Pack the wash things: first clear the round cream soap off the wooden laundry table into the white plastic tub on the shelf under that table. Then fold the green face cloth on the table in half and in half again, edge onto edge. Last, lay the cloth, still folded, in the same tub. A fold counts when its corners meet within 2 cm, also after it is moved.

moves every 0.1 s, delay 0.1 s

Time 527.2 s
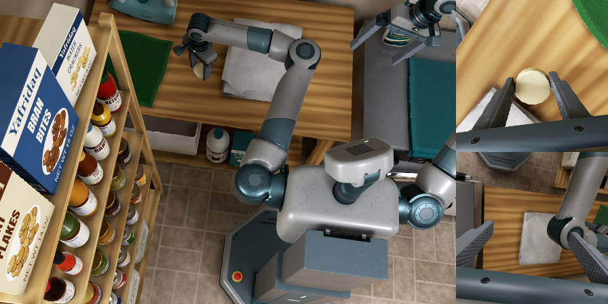C568 R613764429469595504406469511128e700749406 L491866473500600500431500573059e572799446

R500468498e499471502 L500468499e499471500
R500469499e499472502 L500469499e499471500
R500470499e499472502 L500470499e499472500
R500470499e499472501 L500470499e499472500
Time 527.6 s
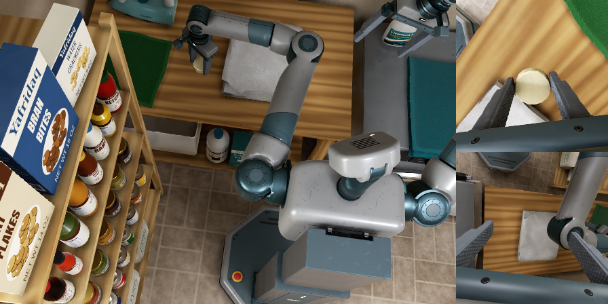C568 R614754429469595504406469511128e701739406 L491856473500600500431500573059e572790446

R499472498e499473502 L500471499e499473500
R499472498e500474502 L500471499e499473500
R500475498e501475502 L500474499e499475501
R500479499e502478503 L500479499e499479501
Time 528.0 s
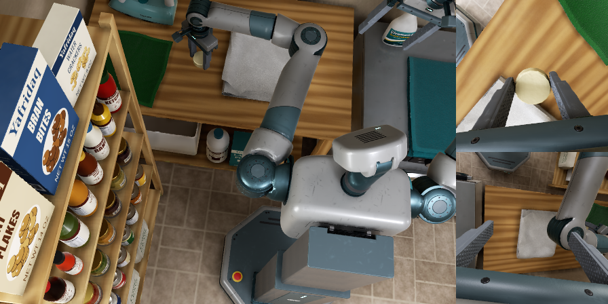C568 R613745429469595504406469511128e701730406 L491847473500600500431500573059e572781446

L500487498
R500493499
hold
hold
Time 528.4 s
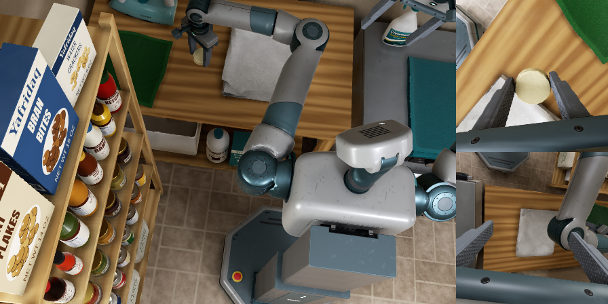C568 R613742429469595504406469511128e701724406 L492844472500600500431500573059e572775446

hold
hold
hold
L495506487499500500500
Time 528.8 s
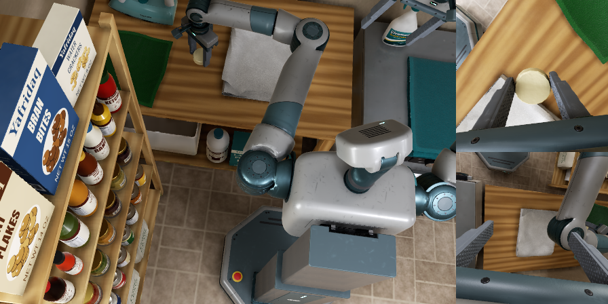C568 R613741429469595504406469511128e701724406 L491843472500600500431500573059e572775446

L489515474498499501500
L483525457497498501500
L479531447497497502500
L477536440496497503500
